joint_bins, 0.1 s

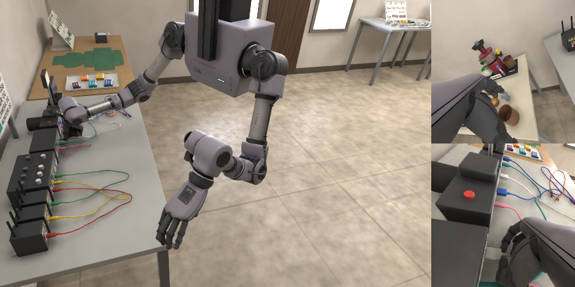R joints 12 31 68 9 -84 135, 439 -600 27, 43 5 -90, -67 -65 -35, 0, tips 15 36 108, 22 58 109, 5 44 74, -11 40 66, -27 38 60. L joints 19 13 118 13 -99 6, 520 323 262, 0 0 -100, -100 0 0, 96, tips 15 12 123, 26 -106 124, 5 -106 125, -16 -106 122, -40 -102 103. Torso joints 585. Base. Camera 863 721 897, -62 -53 -57, -68 73 6

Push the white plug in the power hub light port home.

128 128 128 128 128 128 0 129 128 128 128 128 128 128 128 128 128 128 128 128 128 128 128 128 128 128 128 128 255 128 128 128 128 128 128 128 128 128 128 128 128 128 128 128 128 128 128 128
